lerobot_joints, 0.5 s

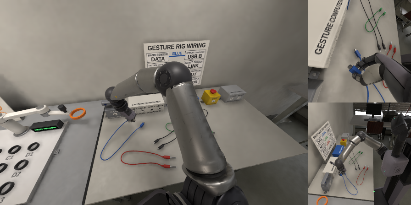R joints 132 11 29 88 138 68 3, 521 -107 76, 39 16 -90, -71 -57 -41, 7, tips 13 31 103, 20 50 105, 5 51 104, -9 36 47. Torso joints 680. Base. Camera 122 -43 558, 62 -37 -69, -51 -86 0
{"j1.pos": 131.7, "j2.pos": 11.4, "j3.pos": 29.2, "j4.pos": 87.7, "j5.pos": 137.8, "j6.pos": 68.4, "j7.pos": 2.8, "grip.pos": 9, "thumb_x.pos": 12.7, "thumb_y.pos": 31.0, "thumb_z.pos": 103.0, "index_x.pos": 20.0, "index_y.pos": 50.1, "index_z.pos": 105.0, "middle_x.pos": 4.6, "middle_y.pos": 50.8, "middle_z.pos": 104.4, "ring_x.pos": -8.5, "ring_y.pos": 35.6, "ring_z.pos": 46.8, "t1.pos": 680.5, "forward.pos": 0.0, "left.pos": 0.0, "turn_left.pos": 0.0}

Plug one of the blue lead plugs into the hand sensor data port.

{"j1.pos": 132.8, "j2.pos": 29.0, "j3.pos": 32.6, "j4.pos": 108.0, "j5.pos": 123.8, "j6.pos": 27.8, "j7.pos": -3.5, "grip.pos": 0, "thumb_x.pos": 14.8, "thumb_y.pos": 45.6, "thumb_z.pos": 96.9, "index_x.pos": 18.6, "index_y.pos": 41.6, "index_z.pos": 101.8, "middle_x.pos": 4.4, "middle_y.pos": 43.3, "middle_z.pos": 101.2, "ring_x.pos": -8.5, "ring_y.pos": 35.3, "ring_z.pos": 47.5, "t1.pos": 680.5, "forward.pos": 0.0, "left.pos": 0.0, "turn_left.pos": 0.0}
